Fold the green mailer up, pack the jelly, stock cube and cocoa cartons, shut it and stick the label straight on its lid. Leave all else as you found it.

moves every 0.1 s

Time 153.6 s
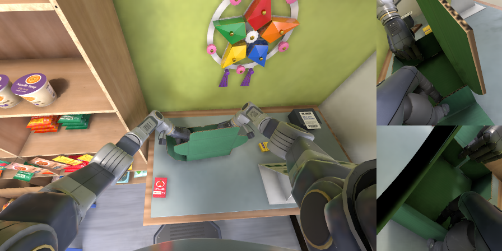C557 R551702361512599501402512484012t517526624i517562623m507545567r490543558l478540555e575605308 L498696347511597480401508486000t519460623i517449625m506455563r490457556l478458551e449612294 E494557

R503503502t500520494i501489497
R504503500499502502500t500522493i501489496m500500499r500499500
hold
R500501502500500500500t501524492i502488495m500500498l500501499
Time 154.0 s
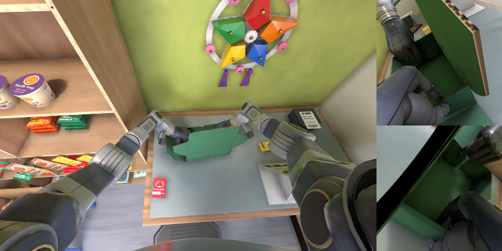C557 R550702360511599501402511484012t516526624i517560623m507545567r490543558l479540554e574605307 L498696346511597480401508486000t519460623i517449625m506455563r490457556l478458551e448612293 E494557

Rt501525492i502487495
Rt501526492i502486495r500499499
R500501501t501527491i502485494m500500499l500500499
R500501501500500500500
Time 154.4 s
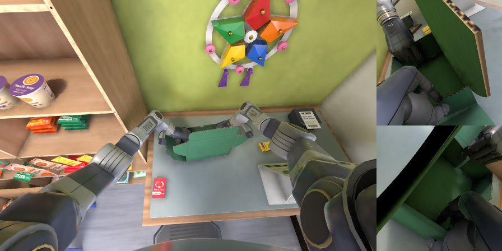C557 R549702360512599501402512483011t517526624i517560623m507545565r490543559l478541553e574605307 L498696346511597480401508486000t519460623i517449625m506455563r490457556l478458551e447612293 E494557

Rt502529489i502483493m500500499
hold
Rt502531489i502481492m500500499r500500498l500501499
Rt501527491i502483493
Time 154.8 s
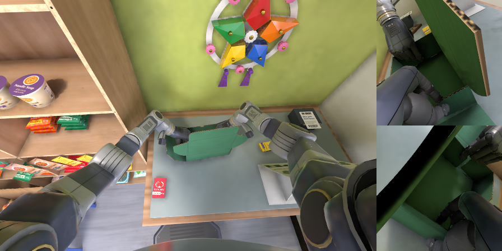C557 R549702360513599501402513483011t517527624i517560623m507545565r490543558l478541552e574605307 L498696346511597480401508486000t519460623i517449625m506455563r490457556l478458551e447612293 E494557

Rt500512497i501493498r500500499
Rt500499500i500501500m500500501r500499501l500499501
Rt500498500i500502500
Rt500498500i500503500r500500501
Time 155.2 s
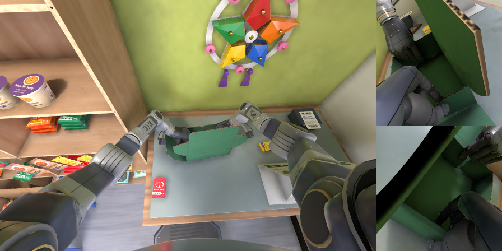C557 R549702360512599501402512483015t517524624i517562623m507545565r490543558l478541552e574605307 L498696346511597480401508486000t519460623i517449625m506455563r490457556l478458551e448612293 E494557

R500501501t500497499i500503500
Rt499490500i499513502m500499503r500499503l501499502
Rt499486500i499522502m500499505r500498504l501498503
Rt499490500i499519501m500499507r500500504l501498503
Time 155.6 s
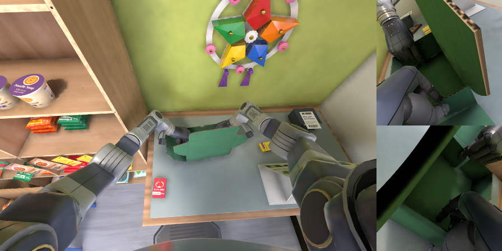C557 R549702360512599501402512483031t516514624i516576625m507544568r490542561l478539554e574605306 L498696346511597480401508486000t519460623i517449625m506455563r490457556l478458551e448612293 E494557

Rt499496500i499507500m499499506r500499503l501499503
Ri499499500m499499505r500499504
Rm499500504r499499504l500500502
Rm500500503r499499505
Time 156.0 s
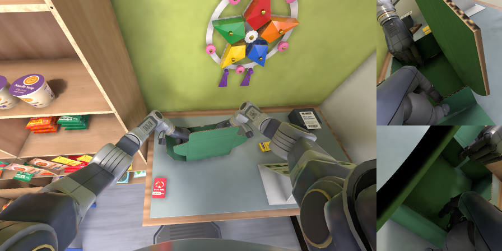C557 R549702360512599501402512483038t515510624i515583625m506543575r490541565l479538558e574605306 L498696346511597480401508486000t519460623i517449625m506455563r490457556l478458551e448612293 E494557

Rr500499504l500500501
Rm500500499l500501501
Rm500500498
Rr500499501
Rt500502500i500497500r500499499
